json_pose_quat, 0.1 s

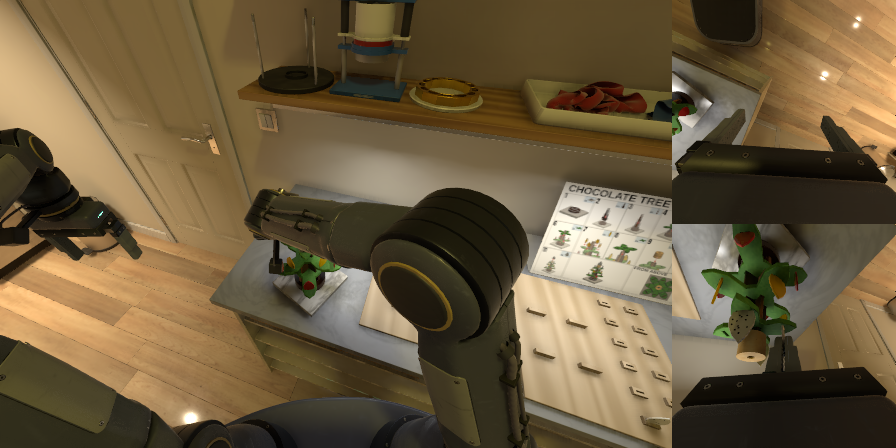R 507 114 1098, 57 5 -82, -8 100 0, 2. L 400 464 1163, 0 0 -100, 0 100 0, 110. Base. Camera 54 0 1586, 70 -2 -71, -3 -100 0
{"right": {"position": [0.507, 0.114, 1.098], "rotation": [0.299, -0.038, 0.953, 0.012], "gripper": 0.002}, "left": {"position": [0.400, 0.464, 1.163], "rotation": [0.001, 0.000, -1.000, 0.000], "gripper": 0.110}, "base": [0.000, 0.000, 0.000]}

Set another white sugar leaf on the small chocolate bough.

{"right": {"gripper": 0.010}}
